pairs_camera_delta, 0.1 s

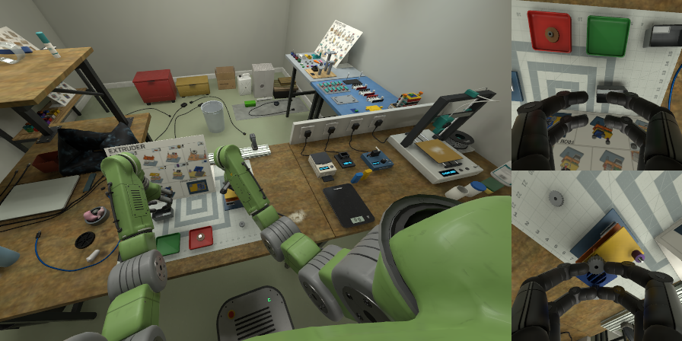R -76 84 808, 7 51 85, -87 -38 31, 18, tips 18 -17 130, 18 17 131, -18 7 127, -18 -8 127. L -389 147 715, 3 62 78, -96 23 -15, 22, tips 18 19 131, 18 -19 131, -18 -19 131, -18 19 131. Base. Camera 789, 0 -63 -78

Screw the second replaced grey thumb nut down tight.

R: position x=+7 y=+6 z=-3 rotation rx=-0.1 ry=+20.0 rz=+23.7 grip=-14 thumb thumb_x=+0 thumb_y=+6 thumb_z=-3 index index_x=+0 index_y=-9 index_z=-4 middle middle_x=+0 middle_y=+0 middle_z=+1 ring ring_x=+0 ring_y=+0 ring_z=+1 | L: position x=+0 y=+0 z=+0 rotation rx=-0.1 ry=+0.0 rz=+0.0 grip=-1 index index_x=+0 index_y=+0 index_z=+0 middle middle_x=+0 middle_y=+0 middle_z=+0 ring ring_x=+0 ring_y=+0 ring_z=+0 | base forward=+0 left=+0 turn_left=+0.0
